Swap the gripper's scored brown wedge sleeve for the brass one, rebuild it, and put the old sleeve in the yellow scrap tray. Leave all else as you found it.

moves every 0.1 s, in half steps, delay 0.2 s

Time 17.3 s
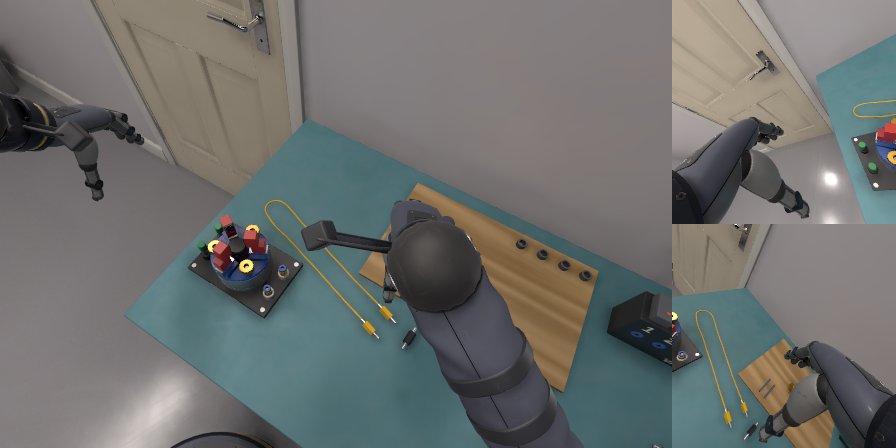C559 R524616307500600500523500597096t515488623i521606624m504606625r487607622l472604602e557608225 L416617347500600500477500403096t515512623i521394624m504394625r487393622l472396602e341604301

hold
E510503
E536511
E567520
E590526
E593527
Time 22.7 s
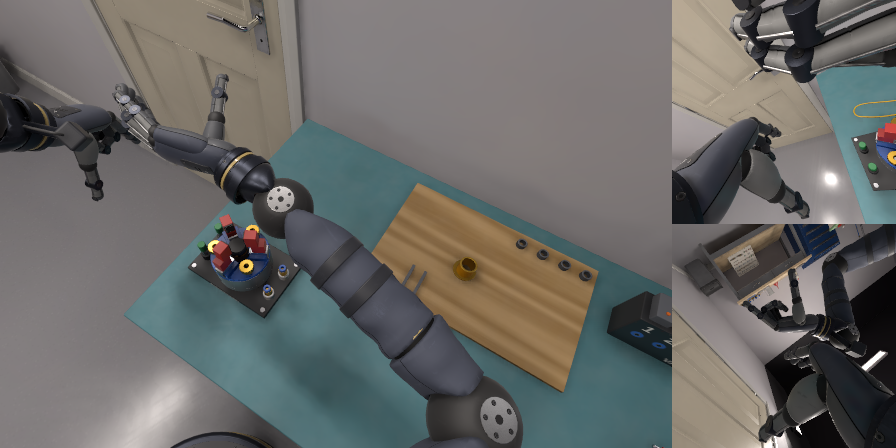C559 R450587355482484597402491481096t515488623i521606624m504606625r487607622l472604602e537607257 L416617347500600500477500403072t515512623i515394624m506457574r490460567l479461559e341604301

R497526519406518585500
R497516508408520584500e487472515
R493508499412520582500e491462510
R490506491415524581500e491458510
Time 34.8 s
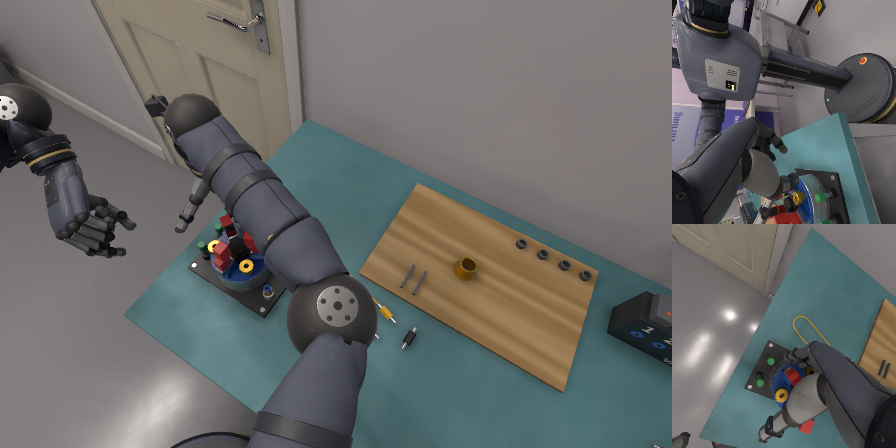C559 R448642337460580455552560560096t515488623i521604625m504606625r488607621l472604602e503595278 L416635324558582498504500600019t515477625i515430626m506456575r490460566l479461560e340617298

R581500441
R536498438
R481498478
R444498518
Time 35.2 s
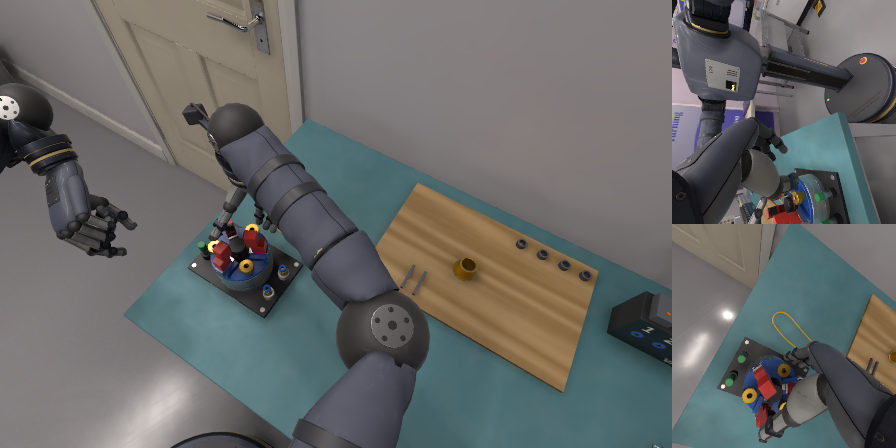C559 R465643329460580455552560560096t515488623i521604625m504606625r488607621l472604602e520596271 L416635324557582498504500600019t515477625i515430626m506456575r490460566l479461560e340618299

R435500535
R428500536i503497502
R430502531i503496502
R470500522i501500500m503492502 L497498497
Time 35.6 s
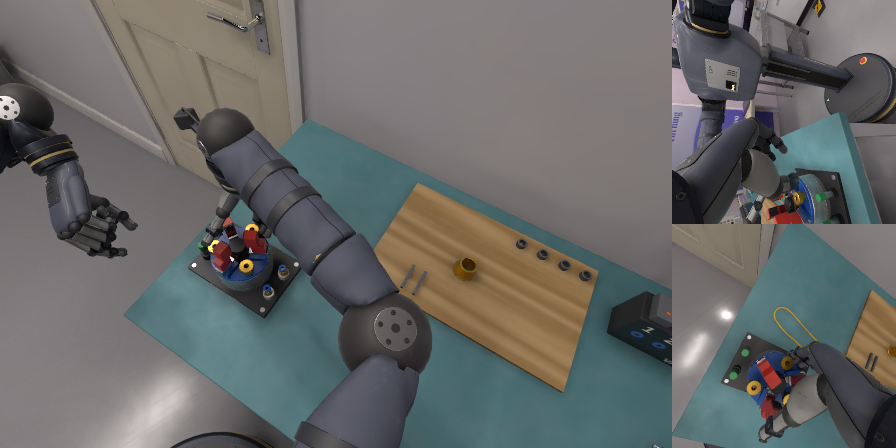C559 R456642333461580455554560560096t515488623i520606624m501613623r488607621l472604602e509595276 L417635324557582498504500600019t515477625i515430626m506456575r490460566l479461560e340617299

R539500509m501498501r502491503
R588500481e577500471
R586500441r500499501e602500458
R539500439r500501500
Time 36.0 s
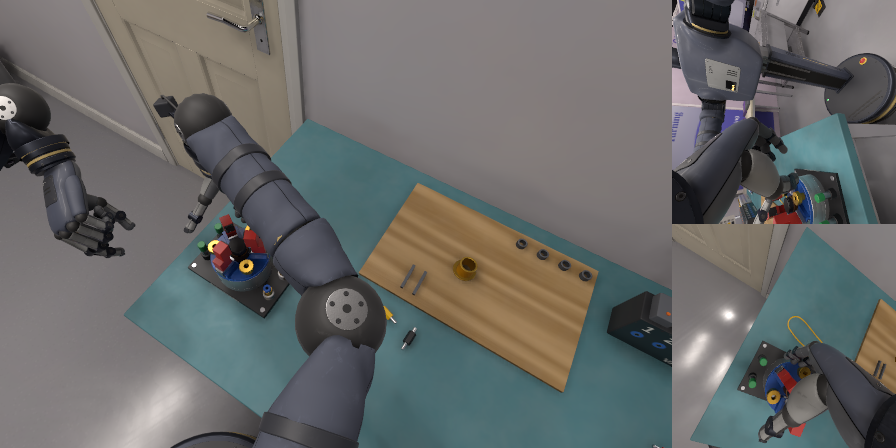C559 R456643337461580455553560560096t515488623i521606624m505606625r488606622l472604602e511595275 L415635324558582498504500600019t515477625i515430626m506456575r490460566l479461560e340617298

R480498478
R443498519
R435500535
R435500535i503493503
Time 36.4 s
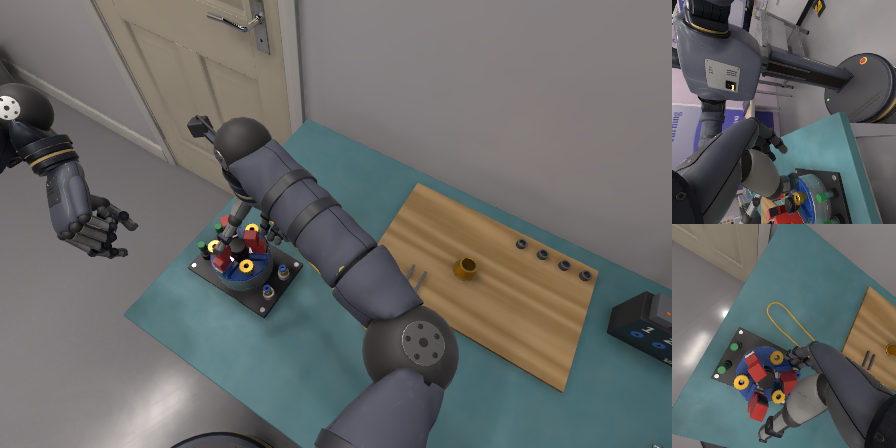C559 R462642329460580455553560560096t515488623i518609623m504606626r488607622l472604602e516595273 L417635323557582498504500600019t515477625i515430626m506456575r490460566l479461560e340617298

R433500532i502495502m503494501
R470498522i500499501m502491502
R539500509m501498500r503491503
R586500482i500501500r501495501e574500474
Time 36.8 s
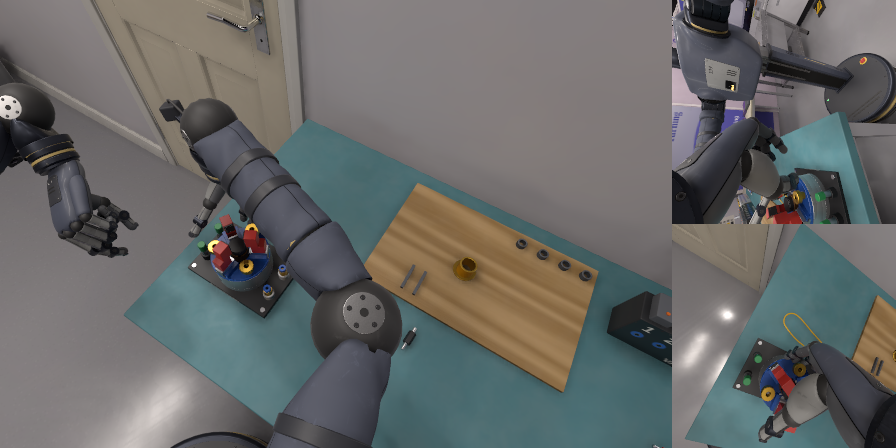C559 R450642336461580455553560560096t515488623i521605624m504607625r487612620l472604602e504595278 L416635324557582498504500600019t515477625i515430626m506456575r490460566l479461560e340617298

R586500441m500501500e601502461
R539500439r499501500e570504470
R480500478e504502498
R442496517e455496522
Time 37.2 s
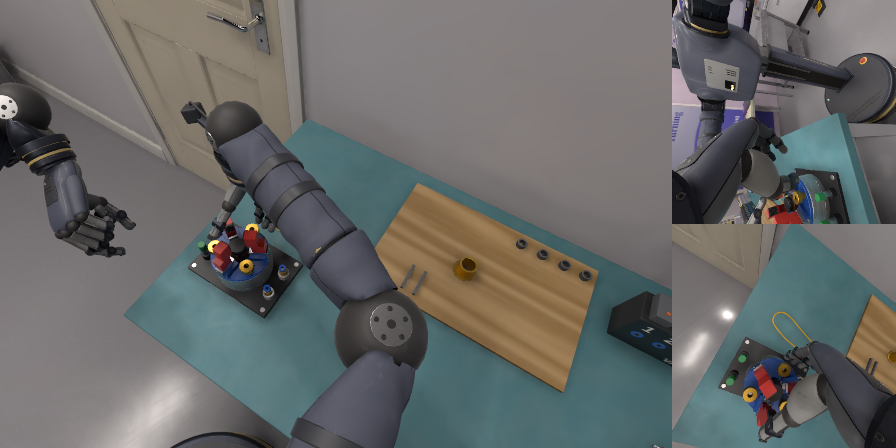C559 R465643329460580455552560560096t515488623i521606624m505606625r488605622l472604602e520596271 L417635324557582498504500600019t515477625i515430626m506456575r490460566l479461560e340617298

R434500533i500499500e437496530
R433500536i503493503e430498529
R434500533i501494502m503494501e425496528
R470500522i500499500m503491502
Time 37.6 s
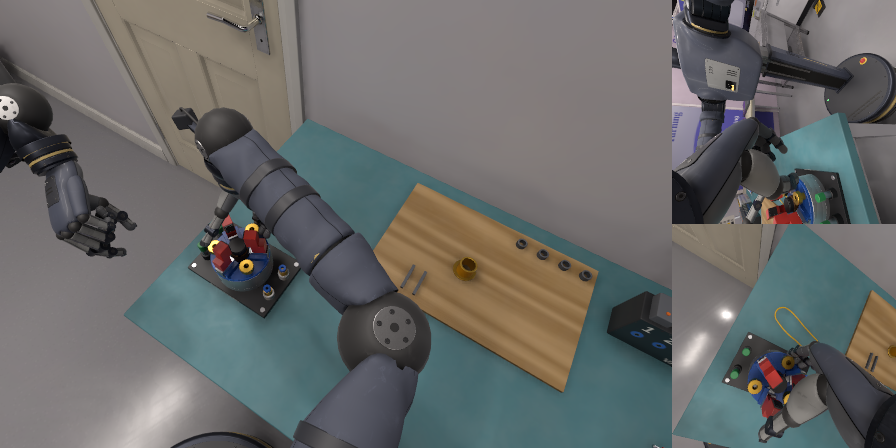C559 R456642333461580455554560560096t515488623i521607623m500615623r487607622l472604602e509595276 L416635324557582498504500600019t515477625i515430626m506456575r490460566l479461560e340617299

R539502509m501498501r503492502
R586500482r501497501
R586500441i500501500
R541500439r499501500
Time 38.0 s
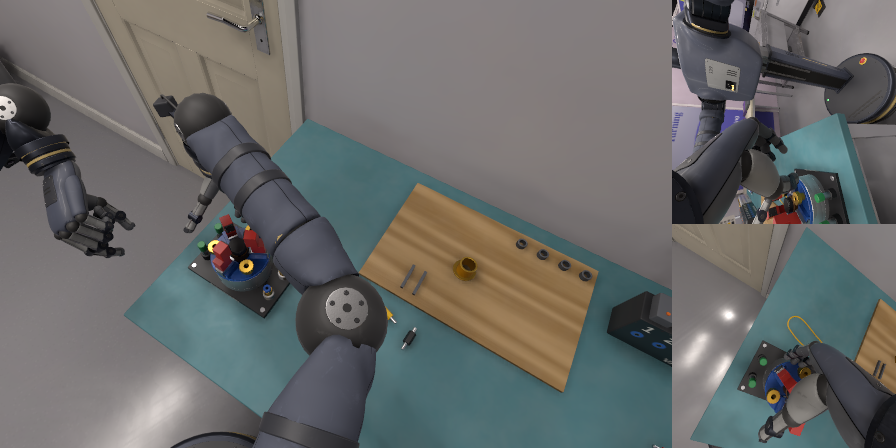C559 R456642337461580455553560560096t515488623i521605624m505606626r488606622l472604602e511595275 L415635324558582498504500600019t515477625i515430626m506456575r490460566l479461560e340617298

R482498479
R442498517
R434500533e435490531 Le500500500
R433500536i503494503e431490528
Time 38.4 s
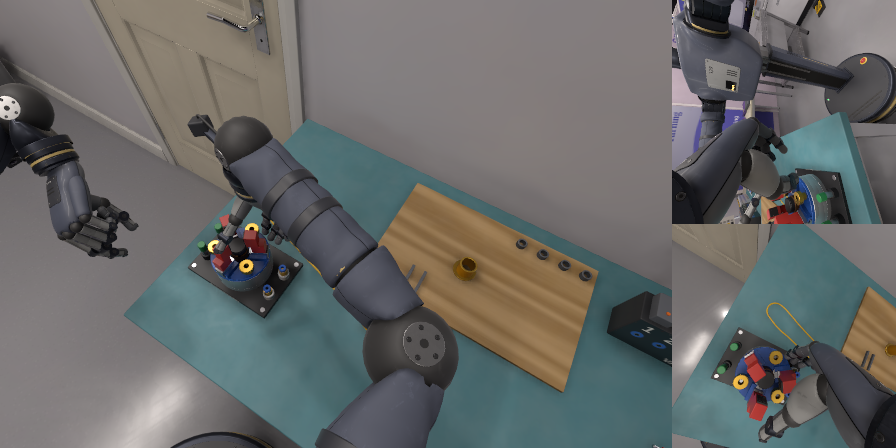C559 R462642329460580455553560560096t515488623i519609623m505606626r487607622l472604602e516596273 L417635323557582498504500600019t515477625i515430626m506456575r490460566l479461560e340617298

R431498537i502492503m505498500e425494528
R466498526i501498501m505490502
R533500512r504492503 L493500499
R583500481i500501500m501500500r502494502
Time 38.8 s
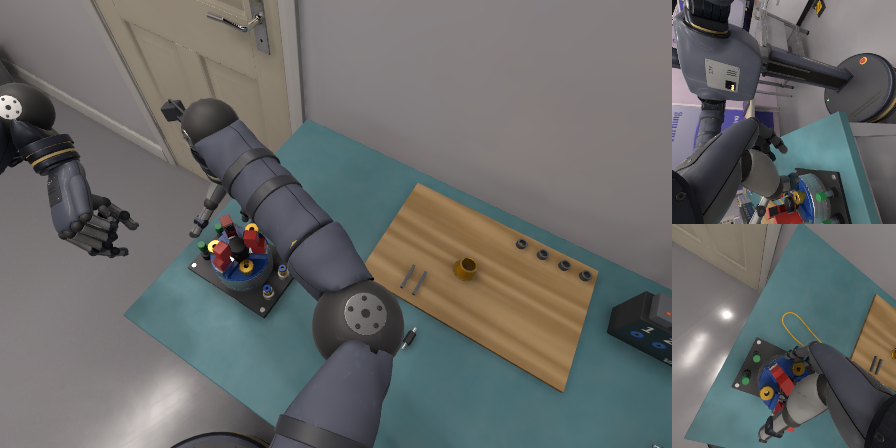C559 R451642337461580455553560560096t515488623i521604625m503607625r485613619l472604602e504594278 L417635324557582498504500600019t515477625i515430626m506456575r490460566l479461560e340617298

R587500440m500501500r501498500 L510498498
R543500438r500500499
R484498479e507496497
R442498517e456492524
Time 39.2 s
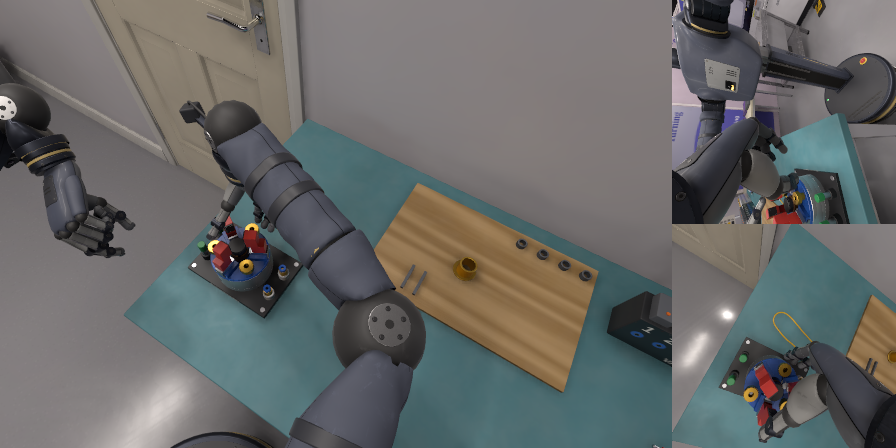C559 R465642329460580455552560560096t515488623i521605624m504606625r488605622l472604602e520596271 L417635324557582498504500600019t515477625i515430626m506456575r490460566l479461560e340617298

R432500534r500501500e433494531
R434500533i503495502e435498526
R440500526i503494502m503495501e440496522
R450498520i501500500m503490502r502498501
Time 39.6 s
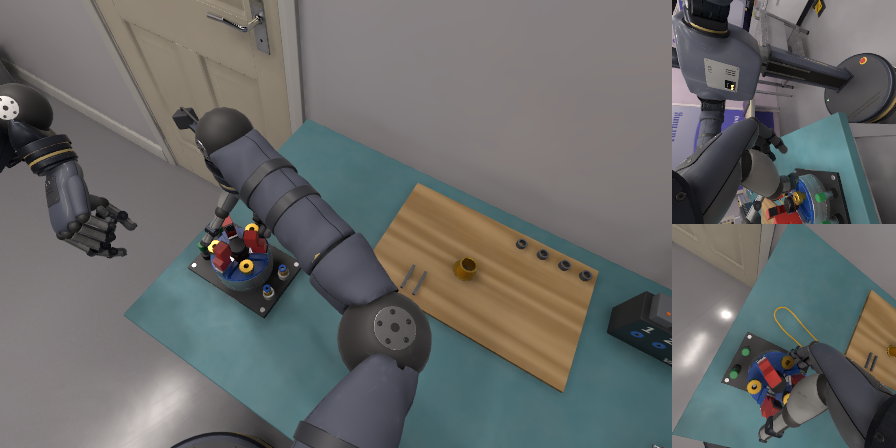C559 R457642333461580455554560559096t515488623i520607624m500614623r487607621l472604602e510595276 L417635324557582498504500600019t515477625i515430626m506456575r490460566l479461560e340617299

R464498513m501496501r504492503
R481500506m501500500r502491504
Rm500501500r500498501
R503500501
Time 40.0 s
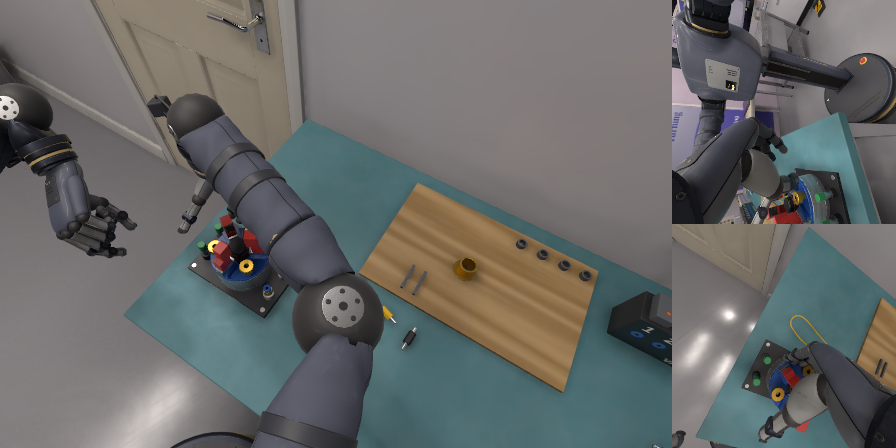C559 R448642337461580455553560560096t515488623i521603625m504605625r488607621l472604602e502594278 L416635324558582498504500600019t515477625i515430626m506456575r490460566l479461560e340617298

hold
Rr500501499
R495498504500478500500
R494496511500442500500
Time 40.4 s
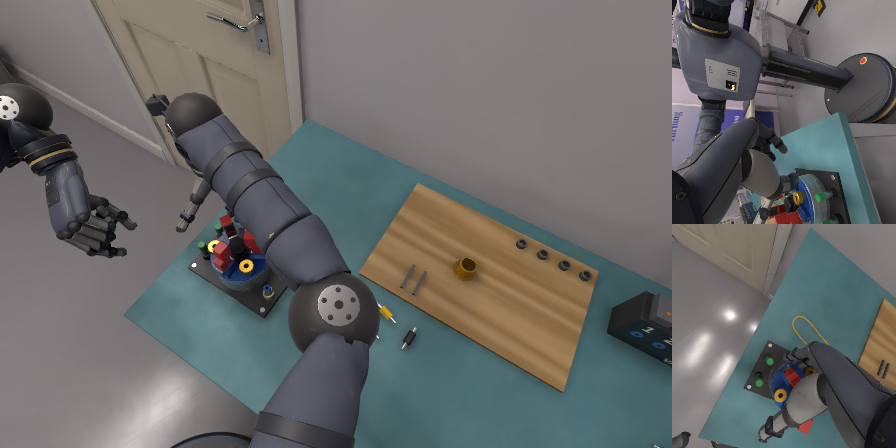C559 R448642337460580455552560560096t515488623i521603625m504606625r488606622l472604602e502594278 L416635324557582498504500600019t515477625i515430626m506456575r490460566l479461560e340617298

R492494512500416500500
R493494505502408499500
R497496497502408499500
R503498492502408499500e480492504
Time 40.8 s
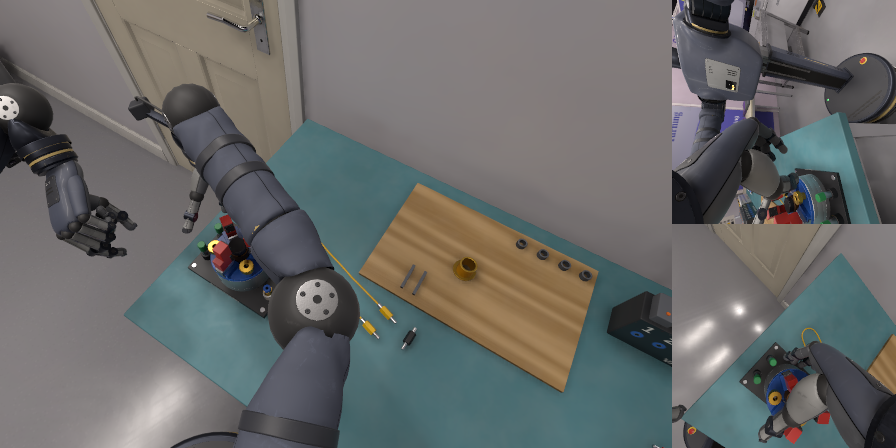C559 R448641339484579441520561577096t515488623i521604625m504606625r488607621l472604602e493594280 L416635324557582498504500600019t515477625i515430626m506456575r490460566l479461560e340617299

R507500490500406500500
R511502491500406500500
R512506488500408500500
R518508486500408500500e519502498
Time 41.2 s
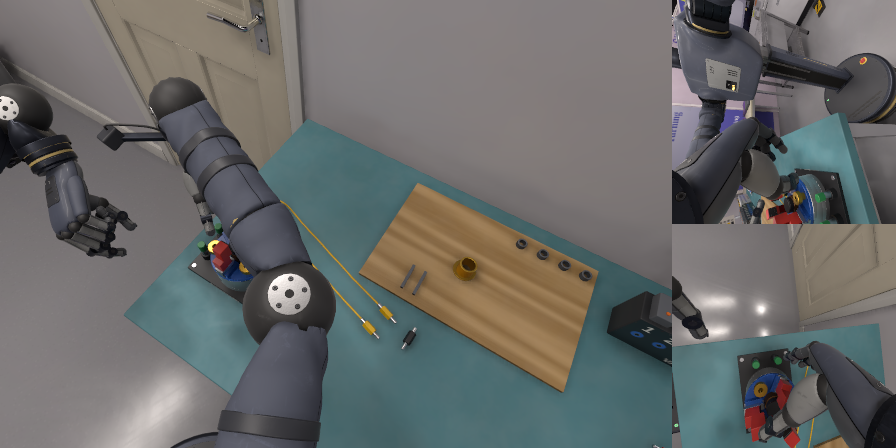C559 R450641337526580445466560572096t515488623i521604625m504606625r488607621l472604602e490593281 L416635324557582498504500600019t515477625i515430626m506456575r490460566l479461560e340618299

R523508483500406500500e529500496
R531508482500408500500e539504494
R528508470500428500500e553508488
R519502454501466502500
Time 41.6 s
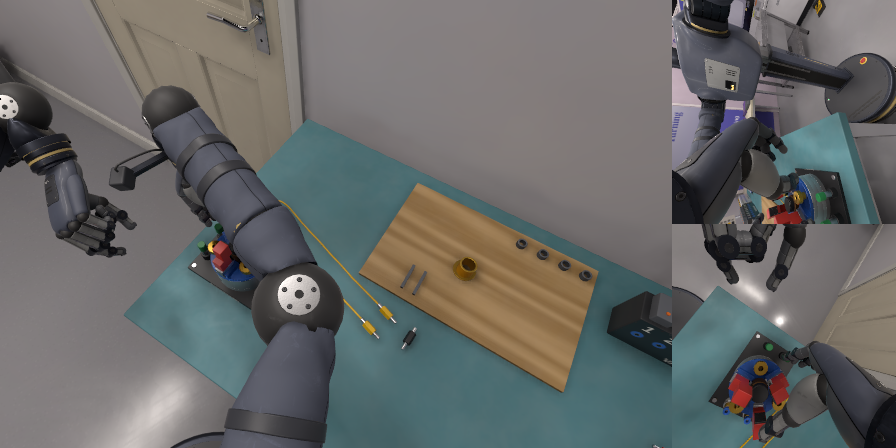C559 R455643335555580475428560533096t515488623i521604625m504606625r488607621l472604602e496594280 L416635324558582498504500600019t515477625i515430626m506456575r490460566l479461560e340618298

R510500439
R505498430497500499500
R501500421i506495502
R505502421i504492504m503495502 L501496493
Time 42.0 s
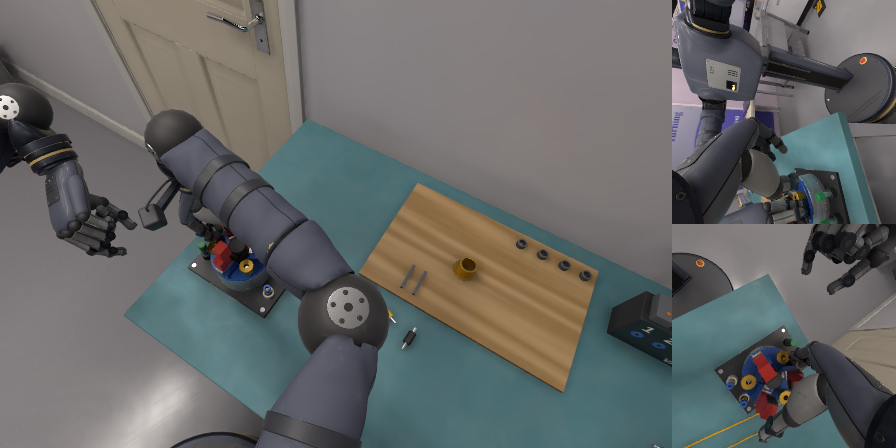C559 R458643327558581490421559517096t515488623i514613620m502607625r488607621l472604602e508595277 L416635324558582498504500600019t515477625i515430626m506456575r490460566l479461560e340618299

R497504462i502500500m504489503r502496502
R476504535i501503499m501497501r503490504
R472502586
R506502604m500501500r498495502e437488517
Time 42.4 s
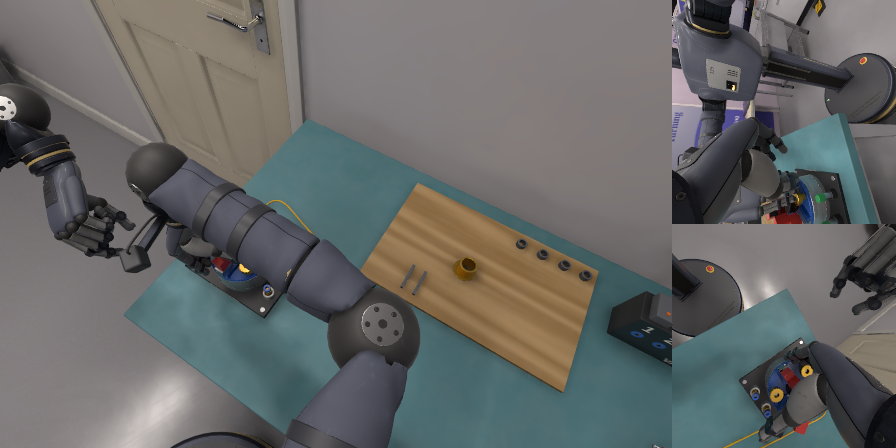C559 R457643317559580490421560515096t515488623i522604625m504606626r489609621l472604602e508596276 L417635323557582498504500600019t515477625i515430626m506456575r490460566l479461560e340618299

R532500563r499500500
R532498493r499502499
R518496446
R504498430
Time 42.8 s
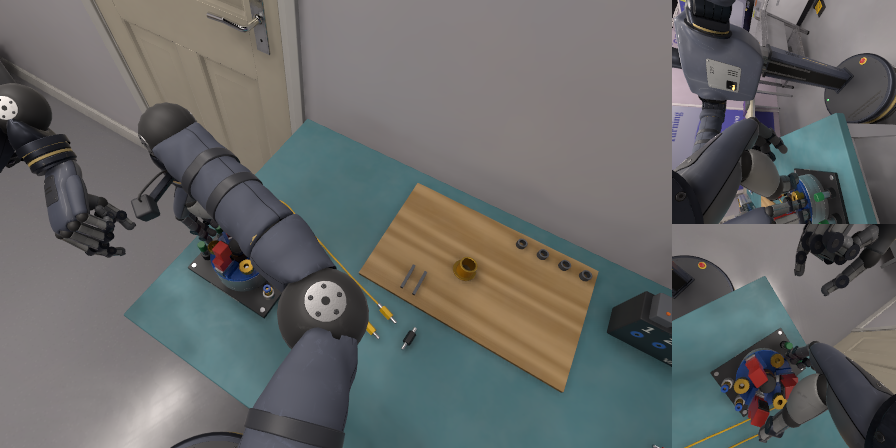C559 R458643332559580488422561515096t515488623i521606624m504606626r488605622l472604602e503595278 L416635324558582498504500600019t515477625i515430626m506456575r490460566l479461560e340618299

R501502428i504490505
R504504424i503489505m504492502
R497504462i501497501m504487503
R474504531i500501500m501496501r504490504
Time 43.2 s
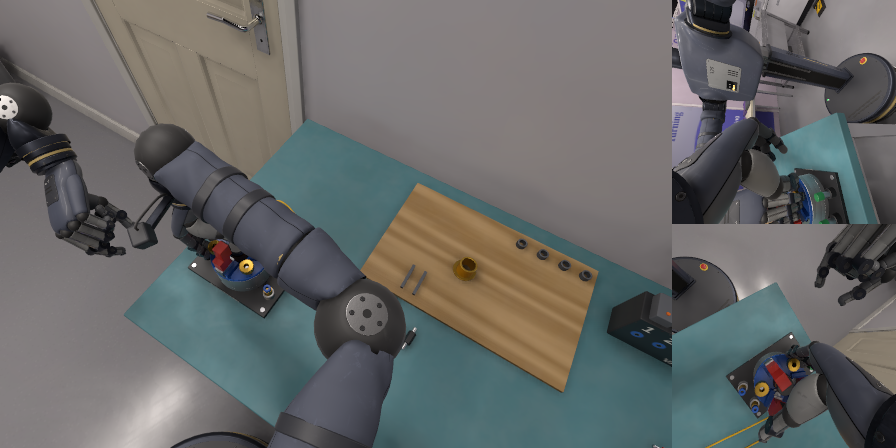C559 R457643320558581490421559516096t515488623i520606624m503612624r483614619l472604602e512596275 L415635324558582498504500600019t515477625i515430626m506456575r490460566l479461560e340618299

R474502586m501500500r502493502e423488525
R508500603m500502500r499494502
R532500563r499500500
R530498493
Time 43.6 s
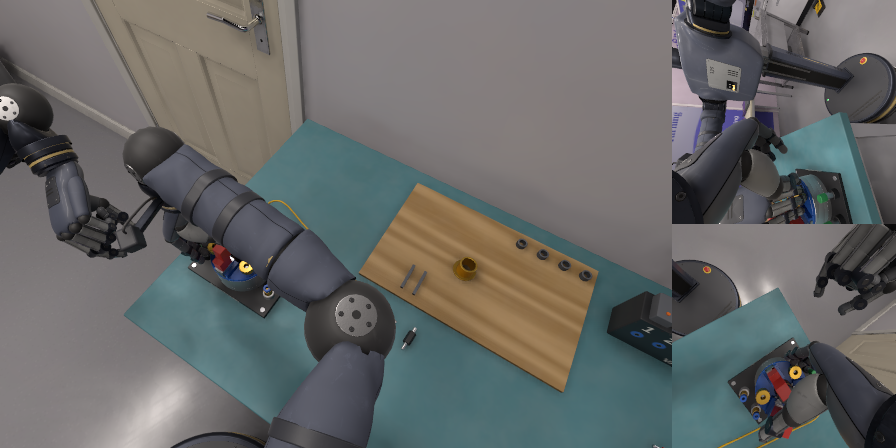C559 R454643327559580488422560515096t515488623i521605625m504605626r489605622l472604602e501594279 L416635324557582498504500600019t515477625i515430626m506456575r490460566l479461560e340618299

R518496446r499503499
R504498430
R499502422i506493504
R505502421i504490504m503494501
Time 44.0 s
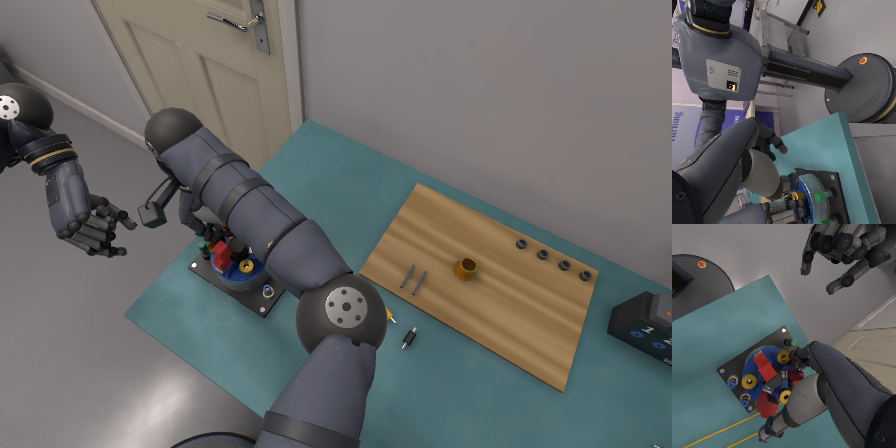C559 R458643327558581489421559517096t515488623i514615620m502608625r488606622l472604602e508595277 L416635324557582498504500600019t515477625i515430626m506456575r490460566l479461560e340618299

R498504461i502498501m504488503
R477504532i501501500m501497501r504490504e451490517
R473502584m501500500r501493503
R506500602r498494502
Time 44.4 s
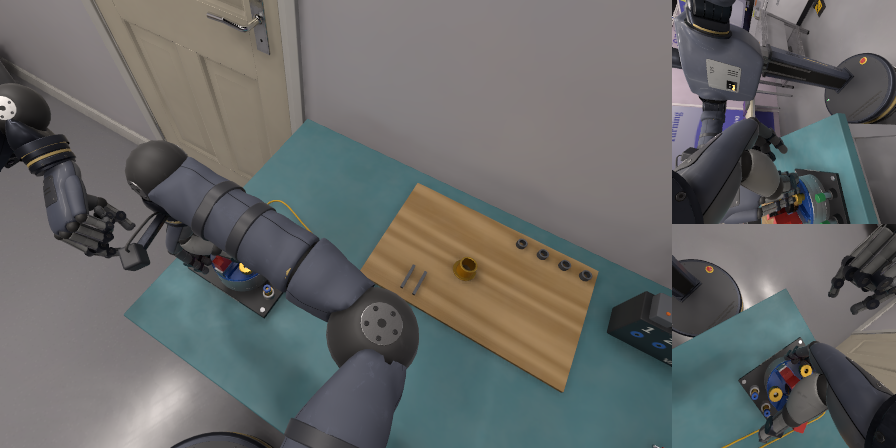C559 R457643317559580489421560516096t515488623i521605625m504605626r489610620l472604602e508595276 L417635323557582498504500600019t515477625i515430626m506456575r490460566l479461560e340618299

R532502563r499499500
R530498493r499502499
R518496446
R505498430
